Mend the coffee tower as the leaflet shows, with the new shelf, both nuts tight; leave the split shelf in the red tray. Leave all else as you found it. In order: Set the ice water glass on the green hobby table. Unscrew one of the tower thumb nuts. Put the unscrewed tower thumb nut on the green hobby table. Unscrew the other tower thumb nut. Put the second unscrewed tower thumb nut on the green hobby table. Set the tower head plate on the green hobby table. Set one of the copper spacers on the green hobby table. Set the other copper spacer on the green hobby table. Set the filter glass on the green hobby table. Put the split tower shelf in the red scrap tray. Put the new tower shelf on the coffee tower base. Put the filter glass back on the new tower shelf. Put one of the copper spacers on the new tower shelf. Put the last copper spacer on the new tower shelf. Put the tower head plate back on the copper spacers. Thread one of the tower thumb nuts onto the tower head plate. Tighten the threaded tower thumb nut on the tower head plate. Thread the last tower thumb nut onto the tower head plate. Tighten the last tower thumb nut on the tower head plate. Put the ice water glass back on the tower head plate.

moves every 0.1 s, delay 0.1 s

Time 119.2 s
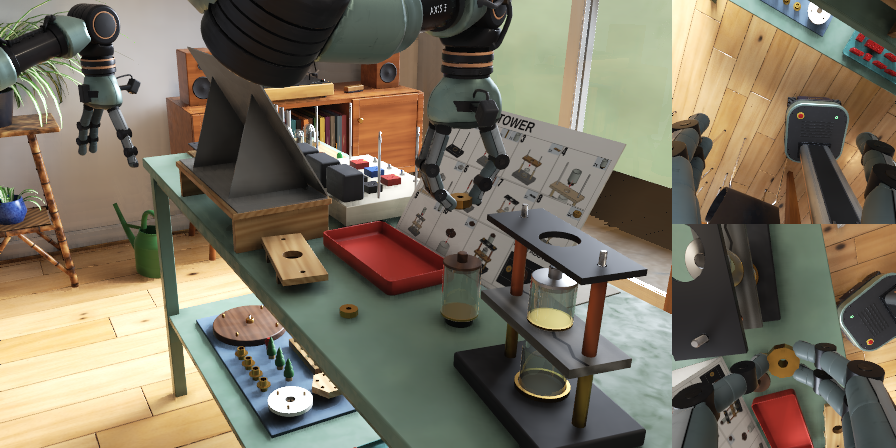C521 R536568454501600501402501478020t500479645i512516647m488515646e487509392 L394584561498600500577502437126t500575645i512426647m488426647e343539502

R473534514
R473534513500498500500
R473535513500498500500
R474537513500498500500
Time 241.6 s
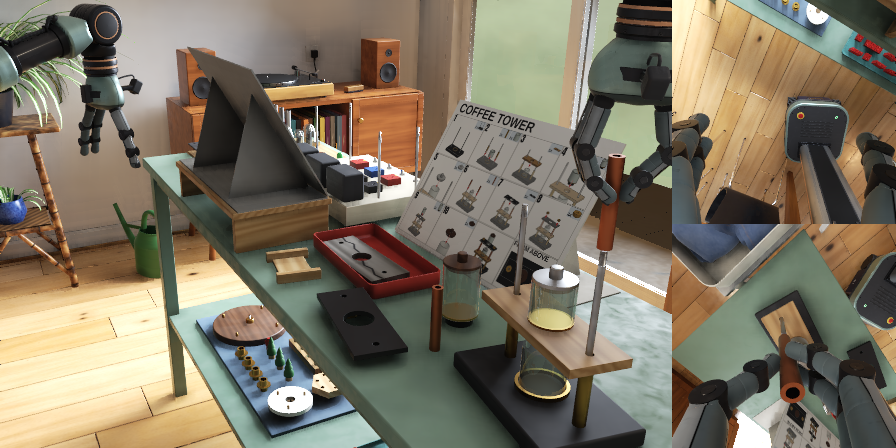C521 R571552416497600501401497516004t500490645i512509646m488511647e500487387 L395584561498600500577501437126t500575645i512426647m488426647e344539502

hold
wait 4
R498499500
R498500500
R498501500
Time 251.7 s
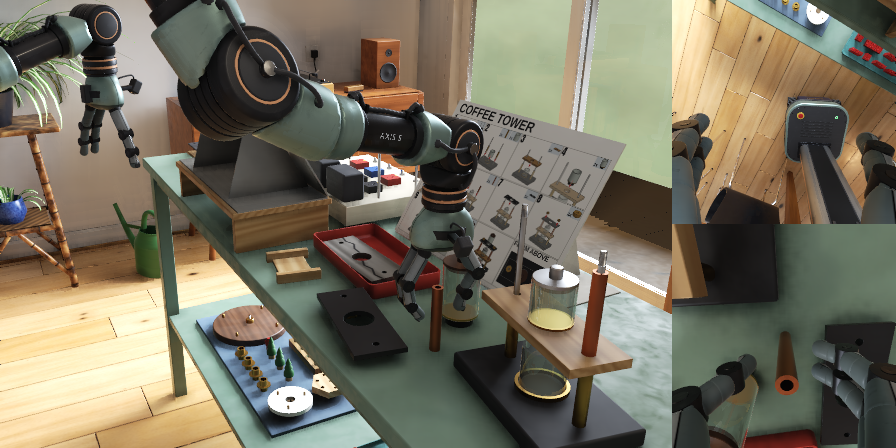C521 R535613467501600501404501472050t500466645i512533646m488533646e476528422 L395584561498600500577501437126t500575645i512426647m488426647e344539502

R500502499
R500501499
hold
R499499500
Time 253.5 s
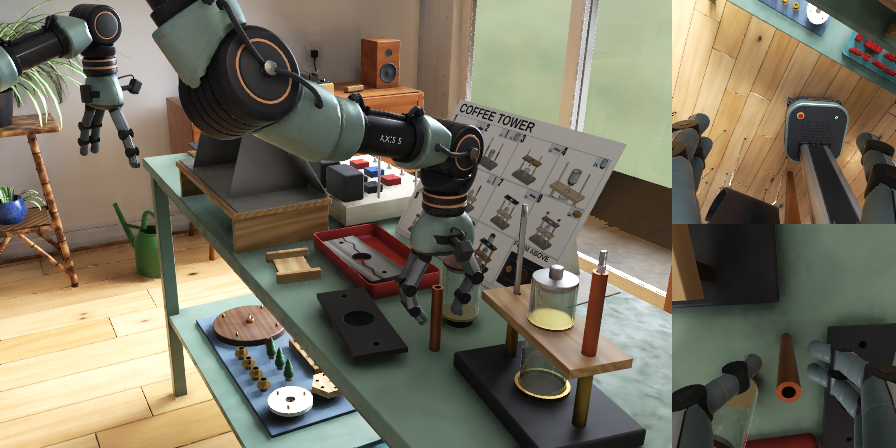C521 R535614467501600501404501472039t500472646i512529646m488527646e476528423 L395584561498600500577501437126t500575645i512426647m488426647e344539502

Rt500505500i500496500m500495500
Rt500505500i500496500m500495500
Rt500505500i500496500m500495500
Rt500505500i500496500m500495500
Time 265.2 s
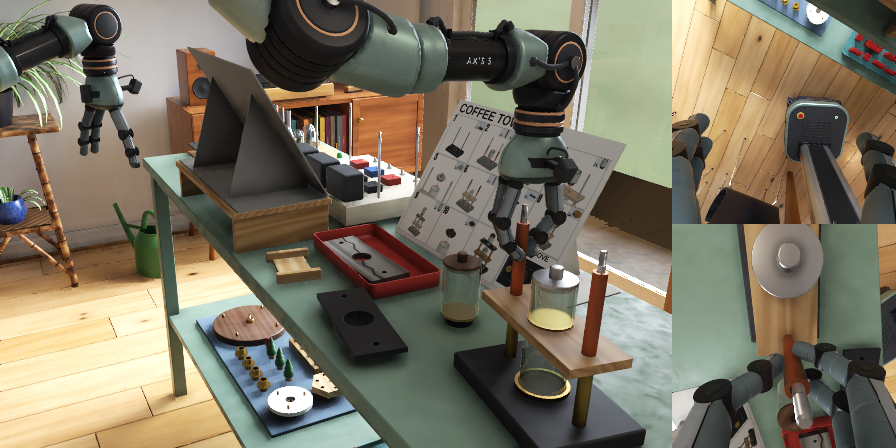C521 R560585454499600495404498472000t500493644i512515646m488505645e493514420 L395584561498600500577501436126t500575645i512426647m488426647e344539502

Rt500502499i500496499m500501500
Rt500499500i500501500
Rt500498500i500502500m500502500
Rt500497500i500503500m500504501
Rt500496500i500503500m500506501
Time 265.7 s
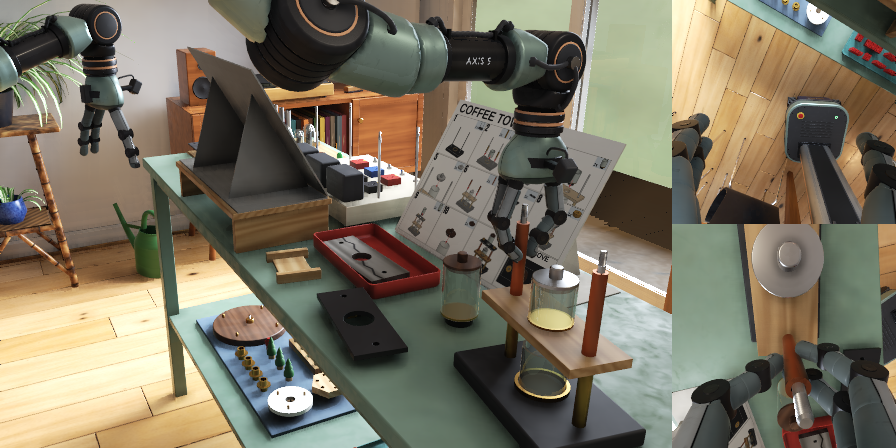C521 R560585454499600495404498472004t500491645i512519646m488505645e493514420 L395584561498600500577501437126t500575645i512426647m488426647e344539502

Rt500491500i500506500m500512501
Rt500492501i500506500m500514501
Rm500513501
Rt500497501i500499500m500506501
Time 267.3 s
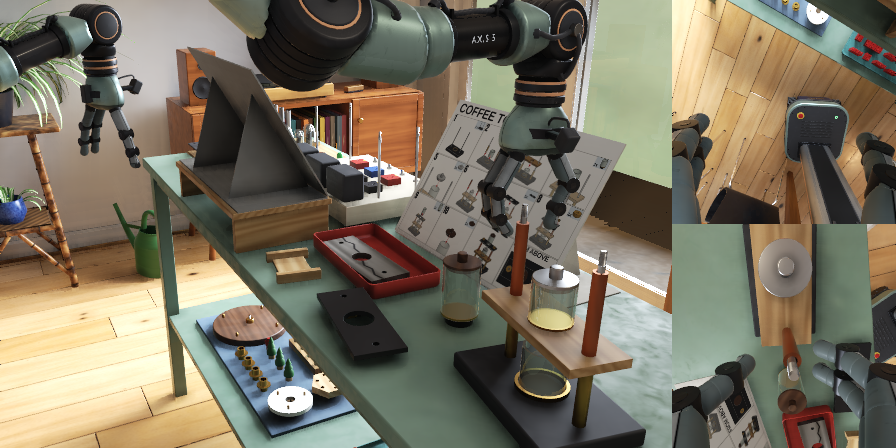C521 R560574454500600496404499472052t500465646i512534647m488534646e494513415 L395584561498600500577501436126t500575645i512426647m488426647e344539502

R495466500505500499500
R496478500
R497491501
hold
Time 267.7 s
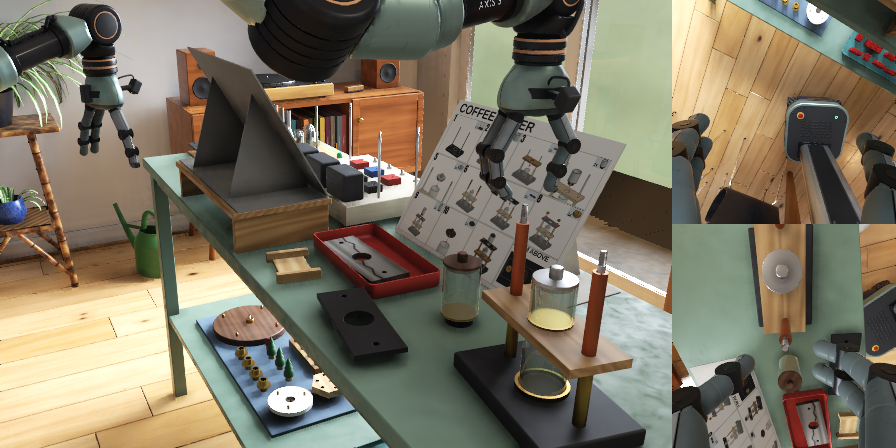C521 R558563454501600501404502471052t500465646i512534647m488534646e495509407 L395584561498600500577501437126t500575645i512426647m488426647e344539502

hold
hold
hold
R499499498
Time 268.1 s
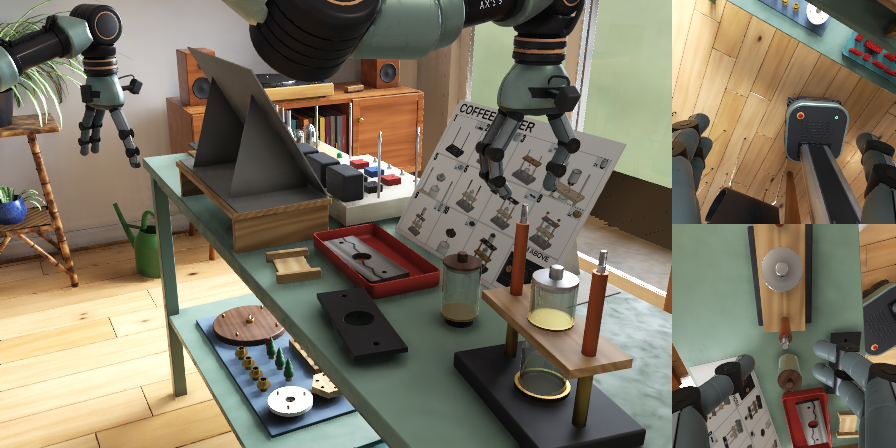C521 R559563455501600501404501472052t500465646i512534647m488534646e495509407 L395584561498600500577501437126t500575645i512426647m488426647e344539502

hold
hold
hold
R490499504t500496500i500503500m500504500
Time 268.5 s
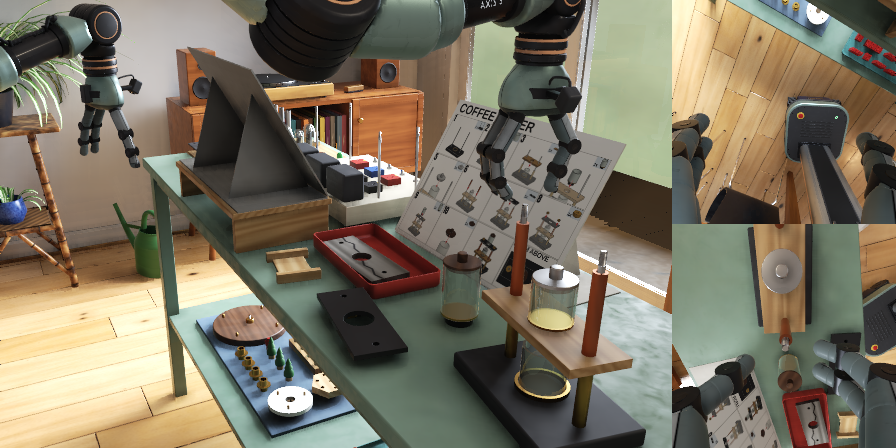C521 R559563454501600501404501472052t500465646i512534647m488534646e495509407 L395584561498600500577502436126t500575645i512426647m488426647e344539502

R481501508i500504500
R471502514t500491500i500509500m500509500
R463505520t500497500i500504500m500504500
R460514521t500491500i500509500m500509500
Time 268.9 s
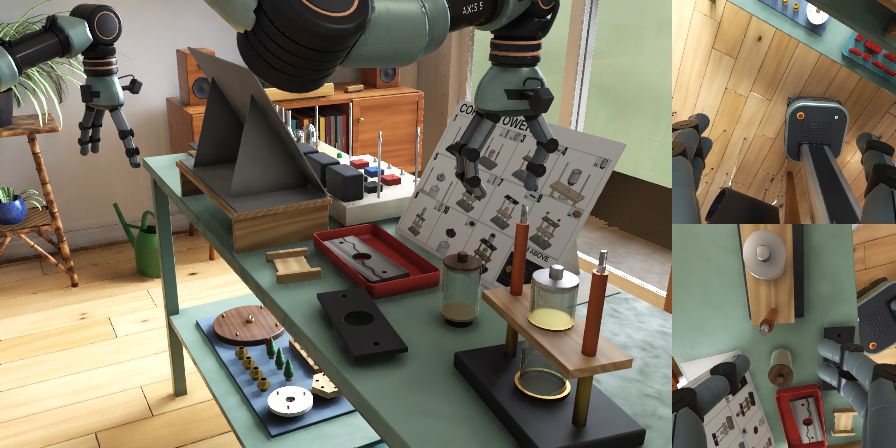C521 R550564458501600501404502472064t500459646i512540647m488540646e493511405 L395584561498600500577502437126t500575645i512426647m488426647e344539502

R463524518t500496500i500504500m500504500
R466530516t500491500i500508500m500509500
R468531516t500496500i500504500m500504500
R468533515t500493500i500508500m500508500
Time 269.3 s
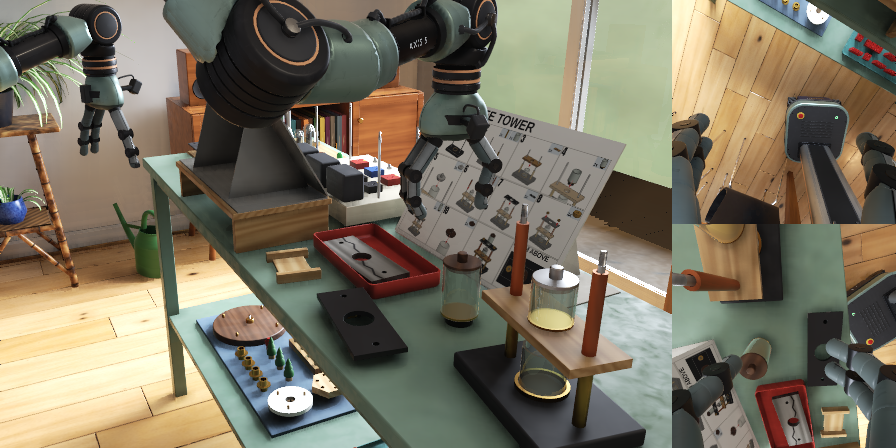C521 R535575466501600501404501472078t500452646i512547647m488547647e484520407 L395584561498600500577501437126t500575645i512426647m488426647e344539502

R468533515t500497500i500504500m500503500
R469532515t500493500i500507500m500507500
R468533515t500497500i500503500m500503500
R471534514t500495500i500505500m500506500
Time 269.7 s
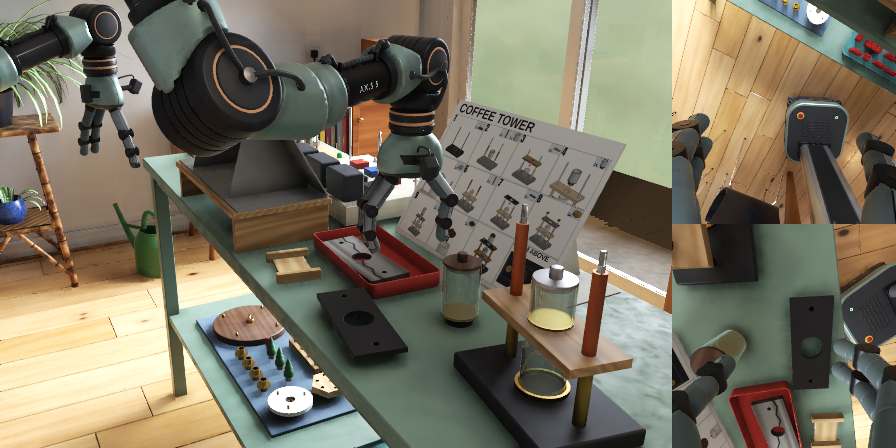C521 R522589472501600501404501472091t500445646i512553647m488553647e472529412 L395584561498600500577502436126t500575645i512426647m488426647e344539502

R474534513
R476533512m500503500
R478533511
R482531509
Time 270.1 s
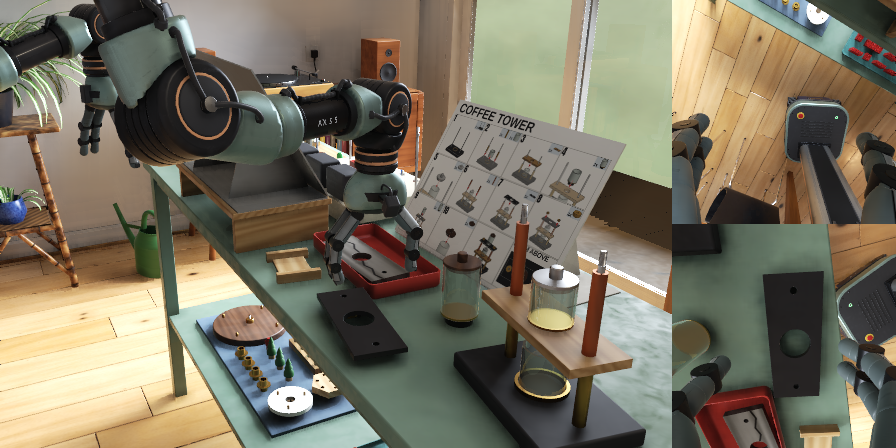C521 R512604478501600501404501472098t500442646i512557647m488557647e461534418 L395584561498600500577501436126t500575645i512426647m488426647e344539502

R487528506
R493524503
R497521501
R499520500
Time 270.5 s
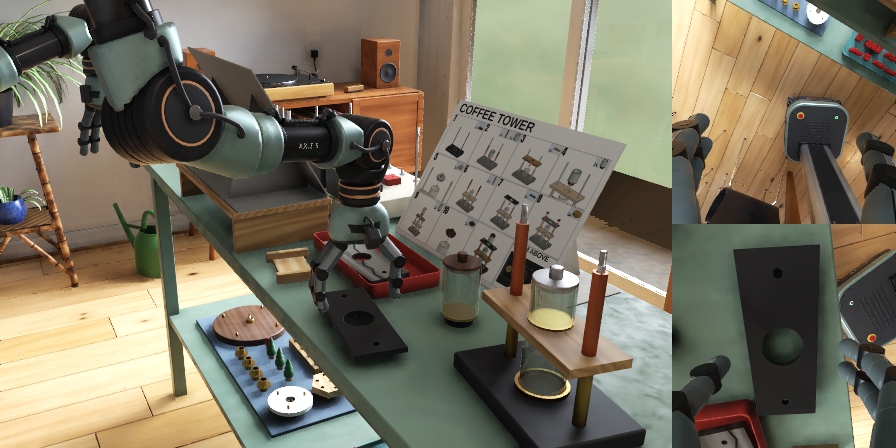C521 R507616480501600501404501472098t500442646i512557647m488557647e456536423 L395584561498600500577501437126t500575645i512426647m488426647e344539502

R499518500
R499514500
R499508500
R499504500
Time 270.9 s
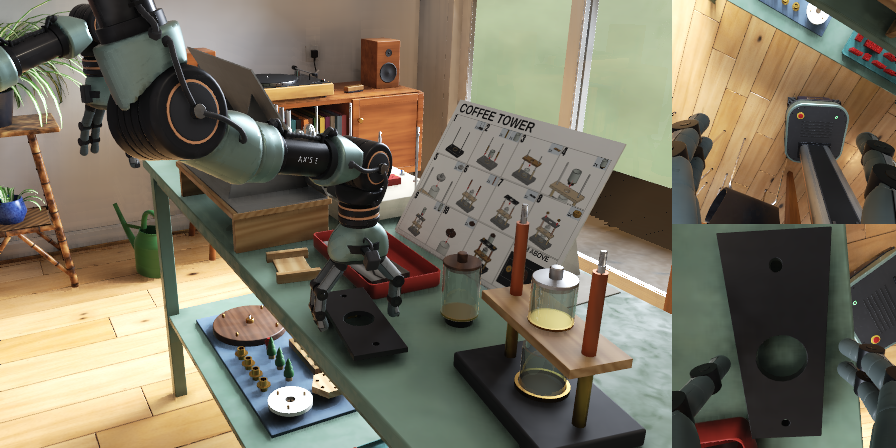C521 R507623480501600501404501472098t500442646i512557647m488557647e456536427 L395584561498600500577501437126t500575645i512426647m488426647e344539502

R499503500
hold
R500500499
hold
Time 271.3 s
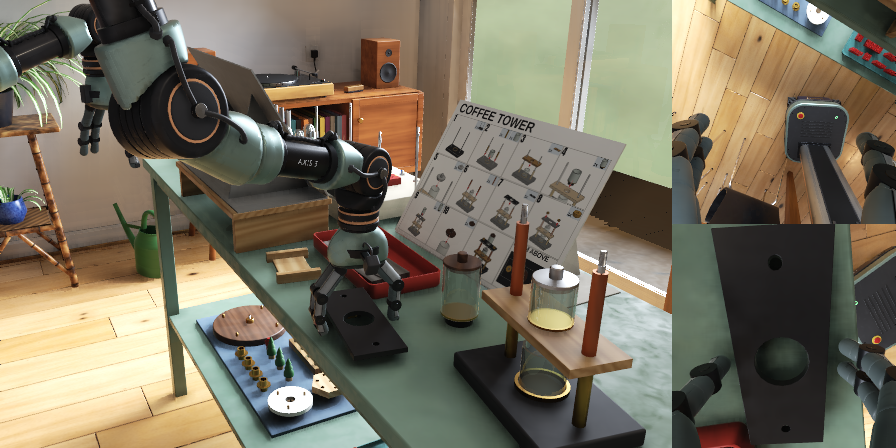C521 R507624480501600501404501472098t500442646i512557647m488557647e456536428 L395584561498600500577501437126t500575645i512426647m488426647e344539502

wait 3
Rt500505500i500496500m500495500
R499498499
Rt500502500i500501500m500501500
R500499499t500507500i500496500m500496500
Rt500500499i500498500m500498500
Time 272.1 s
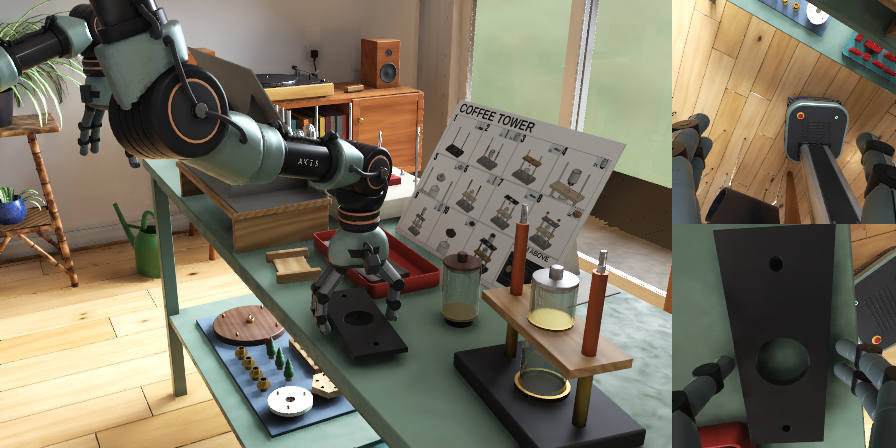C521 R507624480501600501404501472092t500446646i512555647m488555647e456536427 L395584561498600500577501437126t500575645i512426647m488426647e344539502

Rt500505500i500494500m500493500
Rt500516499i500485500m500485500
Rt500498500i500501500m500501500
Ri500501500m500500499
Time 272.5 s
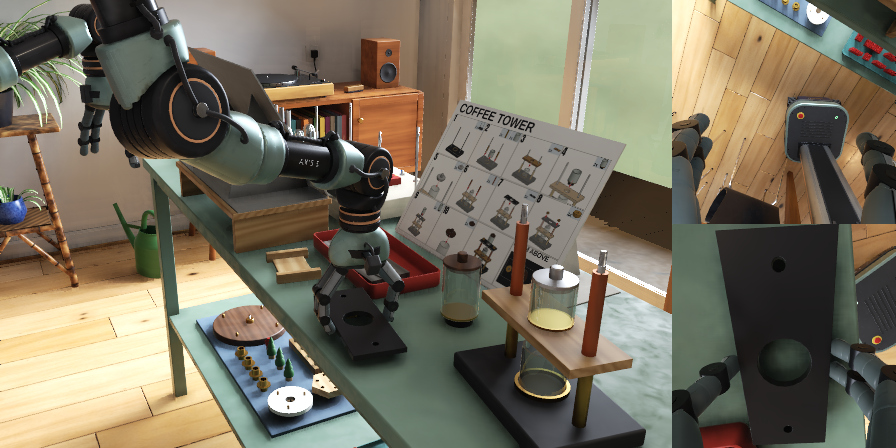C521 R507624480501600501404501472076t500454646i512547647m488547647e457536427 L395584561498600500577501437126t500575645i512426647m488426647e344539502

Rt500505500i500493500m500492500
Rt500520499i500482499m500482499
Rt500530496i500476497m500476498
hold
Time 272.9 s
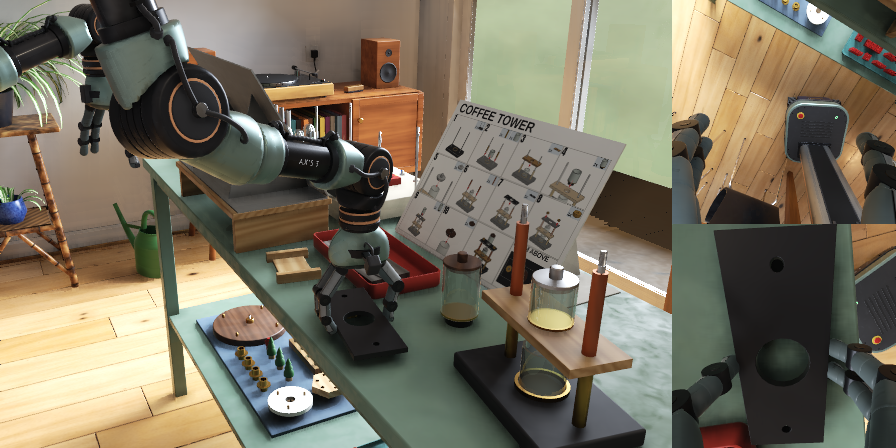C521 R507624480501600501404501472074t500453646i512544647m488544647e457536427 L395584561498600500577501437126t500575645i512426647m488426647e344539502

Rt500529495i500477497m500476497
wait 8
R500496500
R500493500
R500487499
R500480497
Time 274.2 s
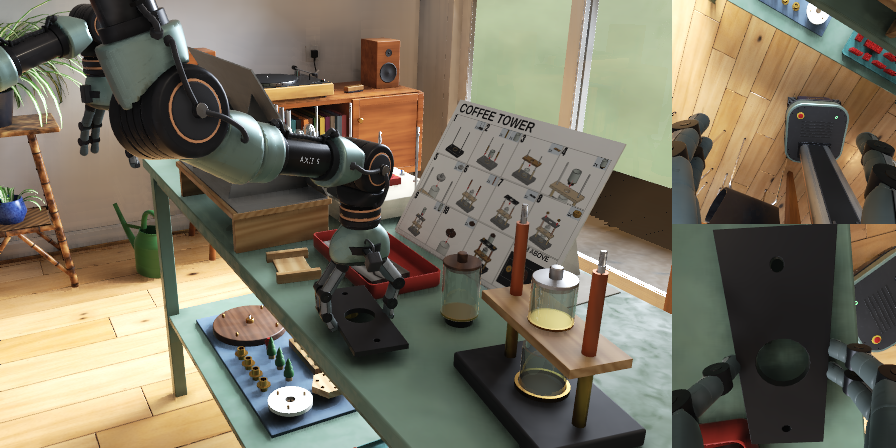C521 R508623480501600501404501472074t500453646i512544647m488544647e457536427 L395584561498600500577501437126t500575645i512426647m488426647e344539502

R502469496
R504461495
R506458492
R508457489
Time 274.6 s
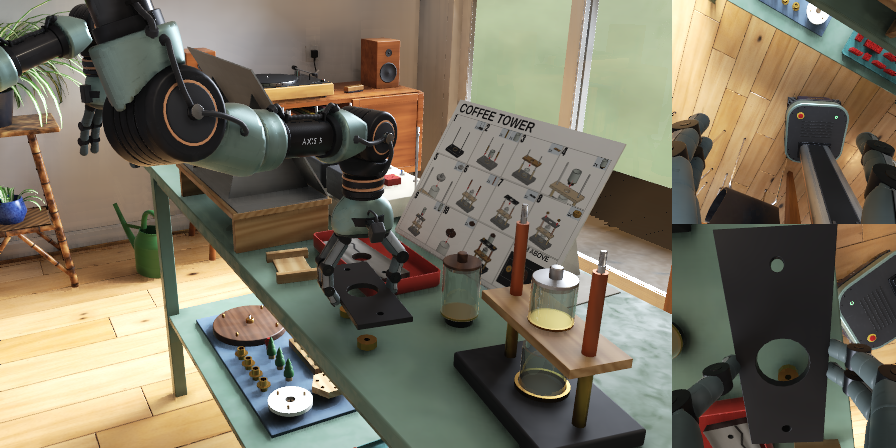C521 R509609479501600501404502472074t500453646i512544647m488544647e457536422 L395584561498600500577501437126t500575645i512426647m488426647e344539502

R512458485
R516458483
R519457481
R519457481
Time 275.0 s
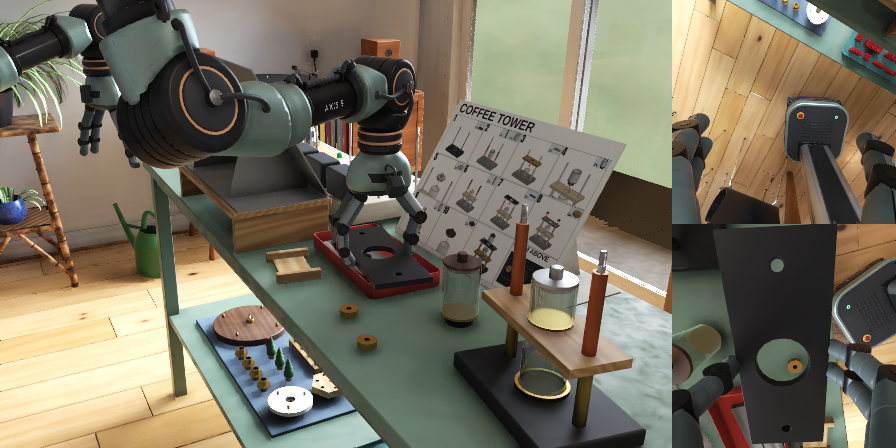C521 R515592473501600501404502472074t500453646i512544647m488544647e463533412 L395584561498600500577501437126t500575645i512426647m488426647e344539502

R519458481
R520458480
R522465480
R526471479
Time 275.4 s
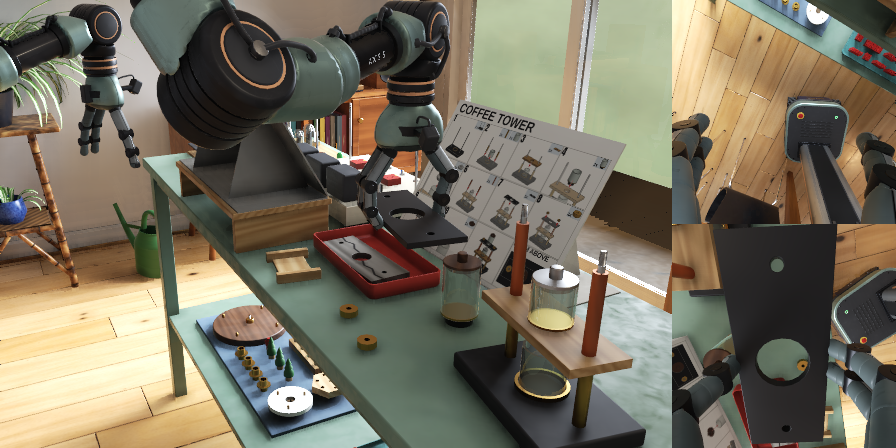C521 R524575464501600501404502472074t500453646i512544647m488544647e476524401 L395584561498600500577501437126t500575645i512426647m488426647e344539502

R530477477
R532480475
R532481475
R532481475
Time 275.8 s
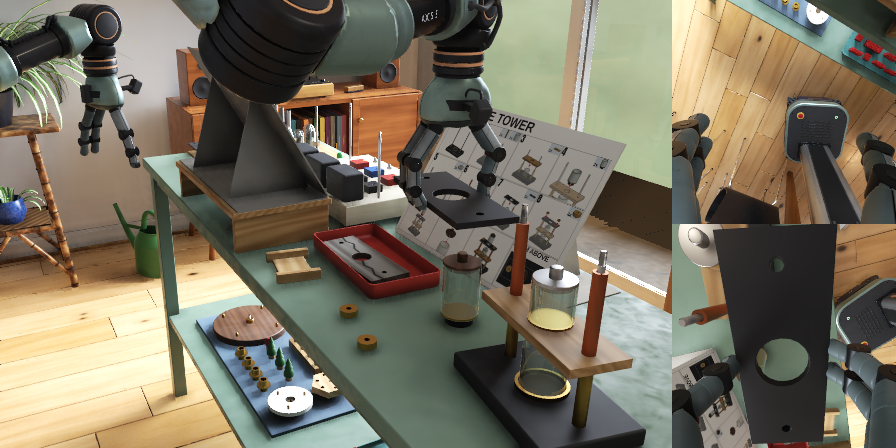C521 R537566455501600501404501472074t500453646i512544647m488544647e487511394 L395584561498600500577501437126t500575645i512426647m488426647e344539502

R530487476
R526494479
R525498480
R524499480
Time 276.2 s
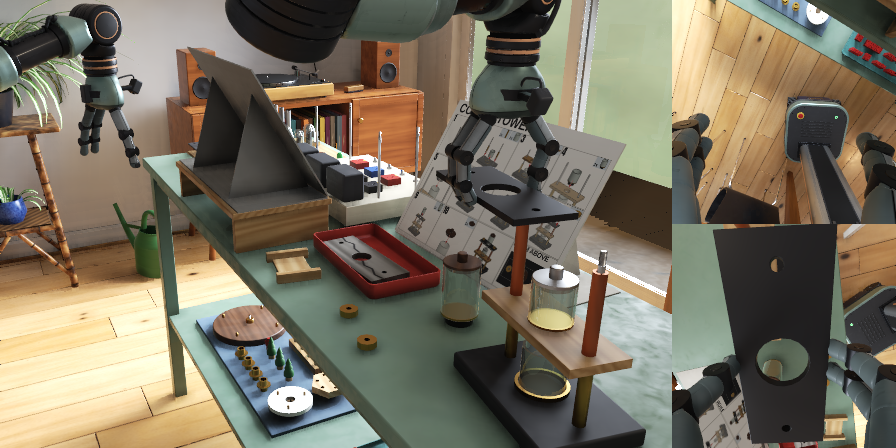C521 R550562446501600501404501472074t500453646i512544647m488544647e493503391 L395584561498600500577501437126t500575645i512426647m488426647e344539502

R525500479
R524501479
R517502483
R511503489
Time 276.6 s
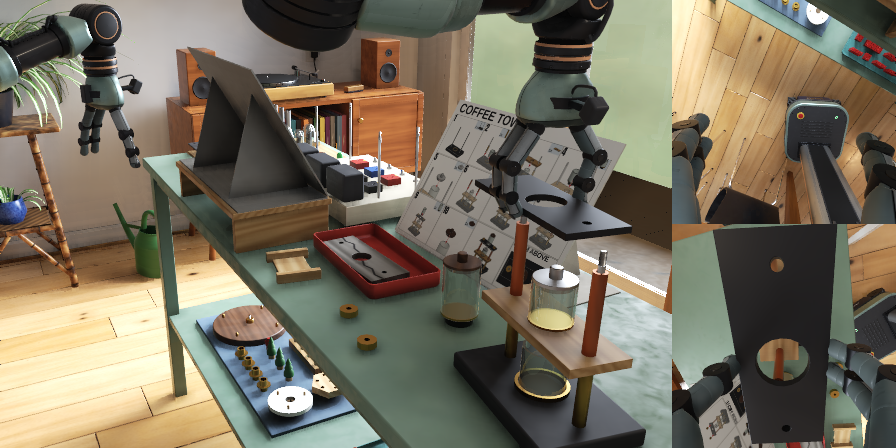C521 R561563437500600501404501472074t500453646i512544647m488544647e496501393 L395584561498600500577501437126t500575645i512426647m488426647e344539502

R506503493
R503503495
R501503497
R499503500
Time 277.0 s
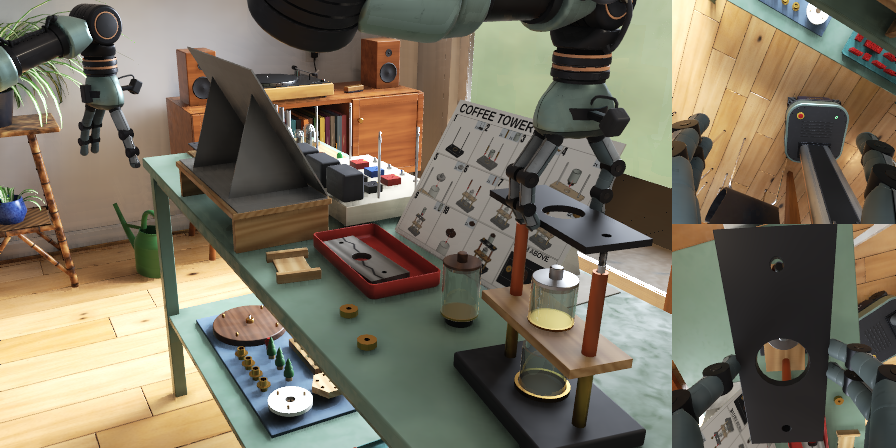C521 R564565434501600501404501471074t500453646i512544647m488544647e496501395 L395584561498600500577501437126t500575645i512426647m488426647e344539502

R498502500
hold
hold
hold
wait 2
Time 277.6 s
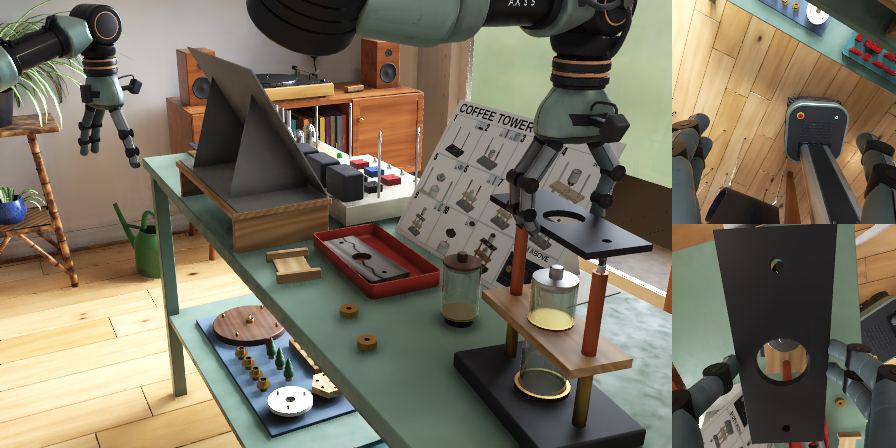C521 R564567435501600501404501472074t500453646i512544647m488544647e496502395 L395584561498600500577502437126t500575645i512426647m488426647e344539502

R498498500
hold
hold
hold
hold
R498498500
R497499500
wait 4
R498498500
hold
R497498499
R497499499
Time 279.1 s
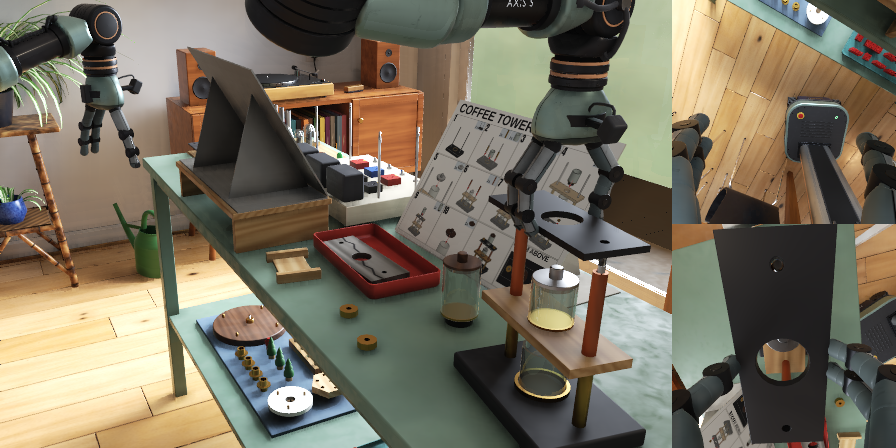C521 R564567435501600501404501472074t500453646i512544647m488544647e496502395 L395584561498600500577502437126t500575645i512426647m488426647e344539502

hold
R498500499
R498500499
R498500499
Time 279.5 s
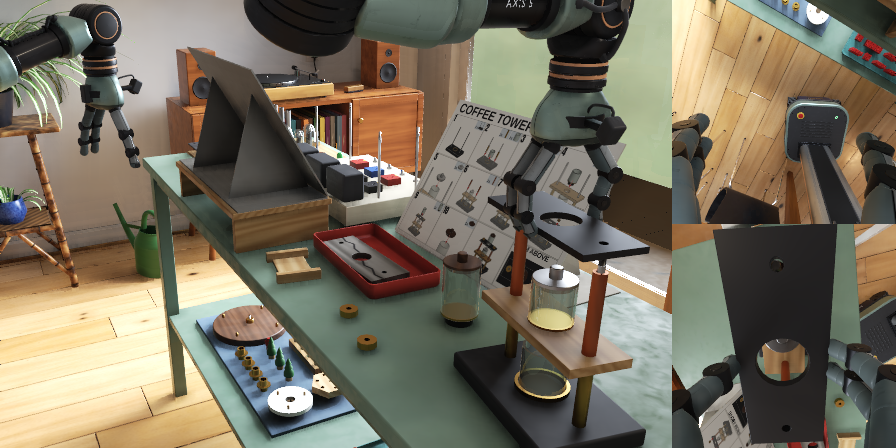C521 R564567434501600501404501472074t500453646i512544647m488544647e496502394 L395584561498600500577502437126t500575645i512426647m488426647e344539502

R498500499
R498500499
R498500499
R498500500
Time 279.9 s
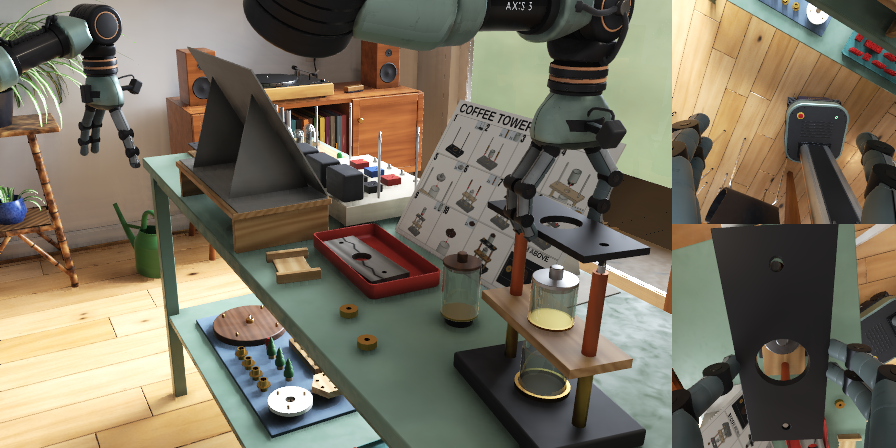C521 R564568434501600501404501471074t500453646i512544647m488544647e496502395 L395584561498600500577502437126t500575645i512426647m488426647e344539502

R498500500
R498500500
hold
hold
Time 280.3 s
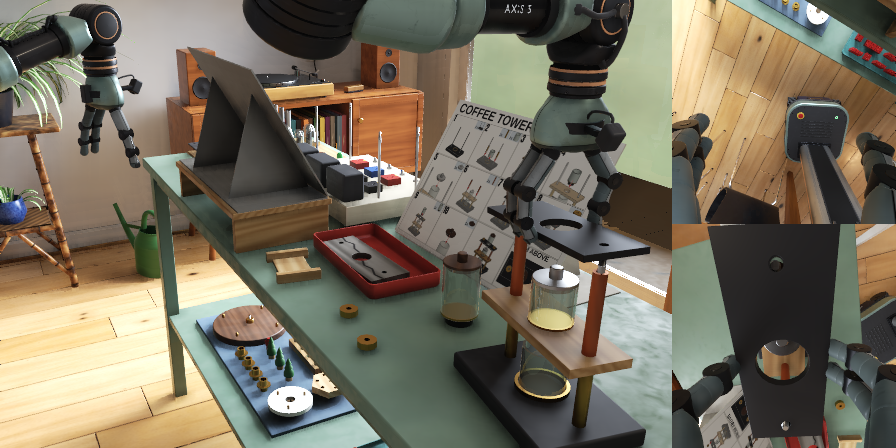C521 R564569434501600501404501471074t500453646i512544647m488544647e495502395 L395584561498600500577502437126t500575645i512426647m488426647e344539502

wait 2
R498499500
R499499500501499500500
hold
R499498500
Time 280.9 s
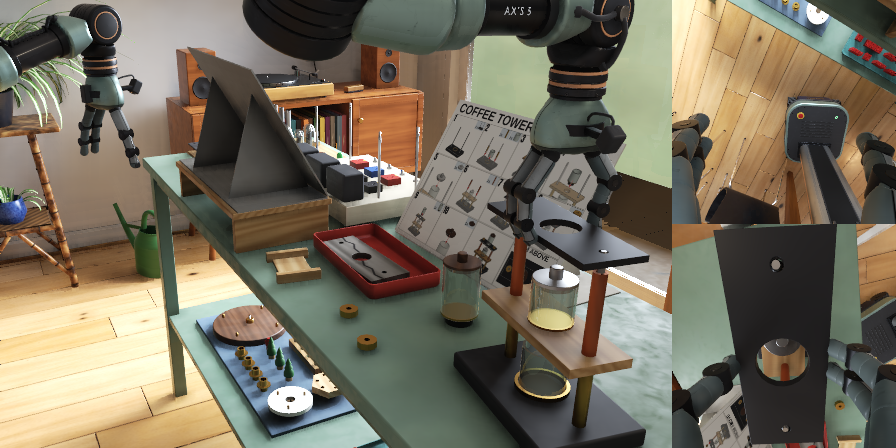C521 R564569434501600501404501471074t500453646i512544647m488544647e495503395 L395584561498600500577502437126t500575645i512426647m488426647e344539502

R499498500
R499498500501500500500
R499499500502500500500
R499499500502500500500
R499499499502500500500
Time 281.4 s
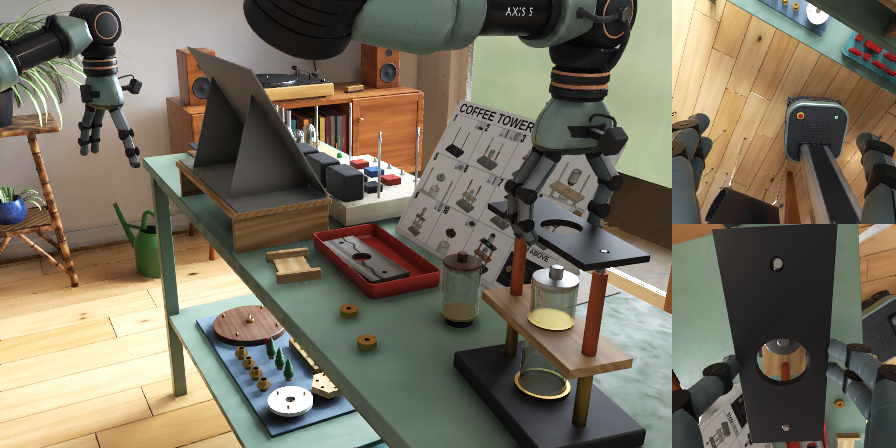C521 R564570434500600503404501471074t500453646i512544647m488544647e495502395 L395584561498600500577501436126t500575645i512426647m488426647e344539502

R498499499
R498499499501500500500
hold
hold
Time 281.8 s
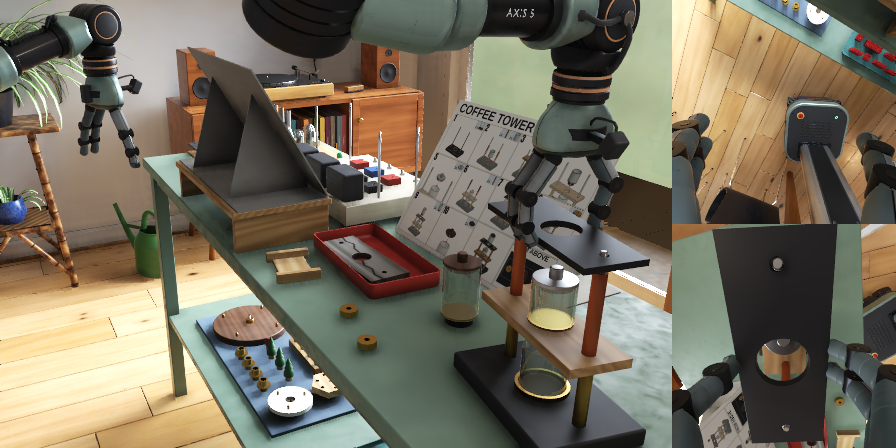C521 R564570434500600505404502471074t500453646i512544647m488544647e495502394 L395584561498600500577502437126t500575645i512426647m488426647e344539502

hold
R498498500
R498499500
R498501500499500500500
R499501500
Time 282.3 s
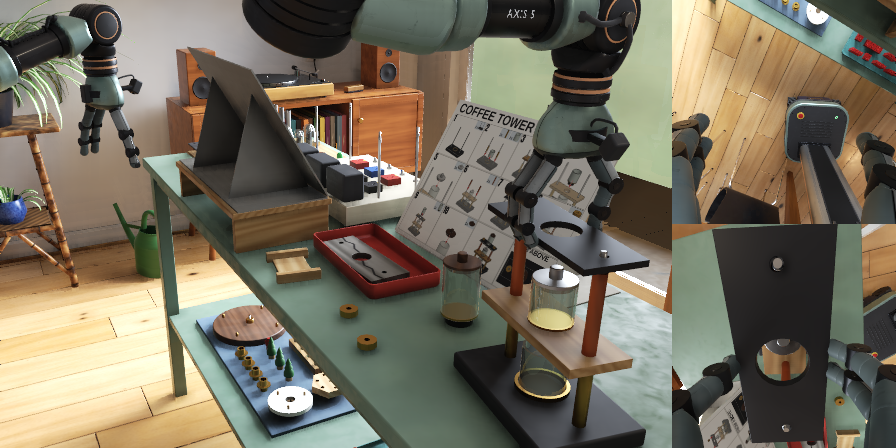C521 R564570434500600505404502471074t500453646i512544647m488544647e495502394 L395584561498600500577501437126t500575645i512426647m488426647e344539502

R499501501499500500500
R498501501498500499500
R498501500
R498501500
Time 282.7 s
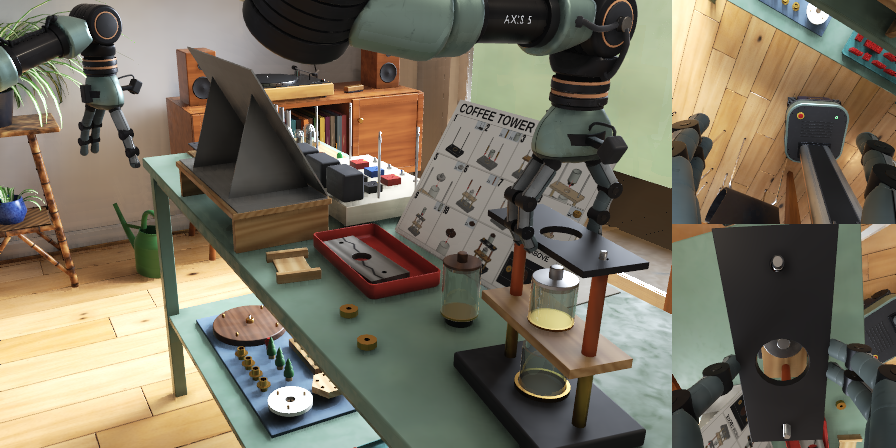C521 R564572434501600503404501471074t500453646i512544647m488544647e495503396 L395584561498600500577502436126t500575645i512426647m488426647e344539502

R499501500
R499501500
hold
R498500500
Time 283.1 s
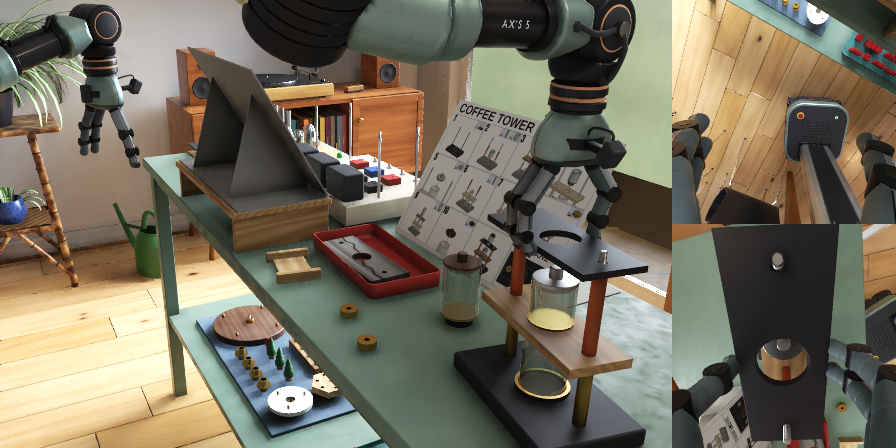C521 R564573434501600503404501471074t500453646i512544647m488544647e495504397 L395584561498600500577502436126t500575645i512426647m488426647e344539502

R498500500
hold
R498499499
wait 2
Rt500515499i500488500m500488499
Rt500501500i500500501m500500501
Rt500499500i500501500m500501500
